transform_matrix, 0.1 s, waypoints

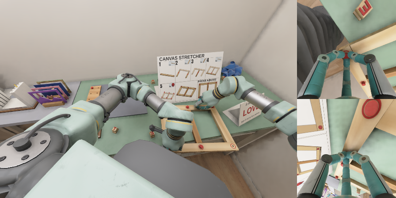R 607 -46 882, 8 37 -92, -95 -26 -19, 0, tips 0 -6 146, 4 3 146, -6 2 147. L 291 27 885, 0 -1 -100, 85 53 -1, 9, tips 0 12 146, 11 -7 145, -11 -6 146. Base. Head 27 48. Camera 92 34 1419, 59 30 -75, 45 -89 0
right matrix: 0.310 -0.948 0.078 0.607 -0.890 -0.260 0.374 -0.046 -0.334 -0.185 -0.924 0.882; gripper: 0.000; thumb: 0.000 -0.006 0.146; index: 0.004 0.003 0.146; middle: -0.006 0.002 0.147
left matrix: -0.532 0.846 -0.003 0.291 0.846 0.532 -0.010 0.027 -0.007 -0.008 -1.000 0.885; gripper: 0.009; thumb: 0.000 0.012 0.146; index: 0.011 -0.007 0.145; middle: -0.011 -0.006 0.146
base: 0.000 0.000 0.000
head: 0.470 0.840

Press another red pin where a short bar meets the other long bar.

right matrix: 0.308 -0.949 0.073 0.607 -0.894 -0.262 0.364 -0.046 -0.327 -0.177 -0.928 0.873; gripper: 0.048; thumb: 0.000 0.023 0.124; index: -0.032 -0.018 0.109; middle: 0.032 -0.018 0.109
left matrix: -0.535 0.845 0.001 0.293 0.845 0.535 0.003 0.028 0.002 0.003 -1.000 0.873; gripper: 0.013; thumb: 0.001 -0.009 0.132; index: -0.015 0.010 0.124; middle: 0.015 0.007 0.127
base: 0.000 -0.001 0.000
head: 0.466 0.837
